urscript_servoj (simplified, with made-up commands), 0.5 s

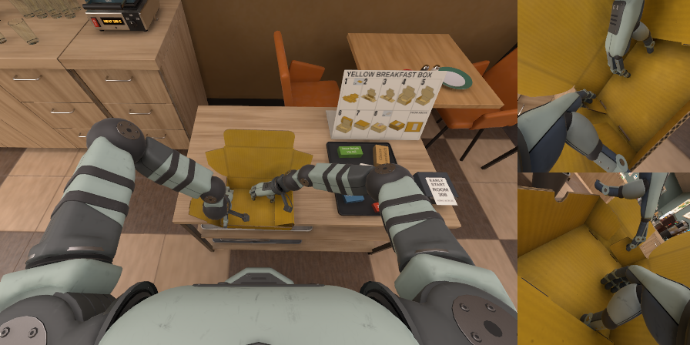R joints 66 19 62 69 16 -8 -118, 456 -17 755, 1 1 -100, 18 98 1, 59, tips 14 4 105, 18 75 105, 3 75 105, -10 77 102. L joints 89 13 39 108 42 41 -4, 390 112 807, -20 6 -98, -98 4 20, 81, tips 12 31 89, 18 -110 90, 4 -110 91, -11 -111 88. Torso joints 836. Base. Head 0 60. Camera 121 0 1552, 50 0 -87, 0 -100 0
right: servoj([1.1504, 0.3296, 1.0835, 1.2122, 0.2751, -0.1313, -2.0563])
right: rq_move(69)
right: set_thumb([0.014, 0.004, 0.105])
right: set_index([0.018, 0.075, 0.105])
right: set_middle([0.003, 0.075, 0.105])
right: set_ring([-0.010, 0.077, 0.102])
left: servoj([1.5485, 0.2249, 0.6816, 1.8907, 0.7284, 0.7205, -0.0665])
left: rq_move(0)
left: set_thumb([0.012, 0.031, 0.089])
left: set_index([0.018, -0.110, 0.090])
left: set_middle([0.004, -0.110, 0.091])
left: set_ring([-0.011, -0.111, 0.088])
set_torso([0.836])
set_base([0.000, 0.000, 0.0000])
set_head([-0.0001, 1.0460])

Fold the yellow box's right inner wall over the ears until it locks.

right: servoj([1.1444, 0.3249, 1.0802, 1.1950, 0.2749, -0.1408, -2.0600])
right: rq_move(68)
right: set_thumb([0.012, 0.004, 0.105])
right: set_middle([0.003, 0.076, 0.106])
right: set_ring([-0.010, 0.078, 0.102])
left: servoj([1.4820, 0.1845, 0.6511, 1.8887, 0.7434, 0.9187, -0.0059])
left: rq_move(1)
left: set_thumb([0.013, 0.031, 0.089])
left: set_middle([0.003, -0.111, 0.092])
left: set_ring([-0.010, -0.110, 0.088])
set_base([0.000, 0.000, -0.0006])
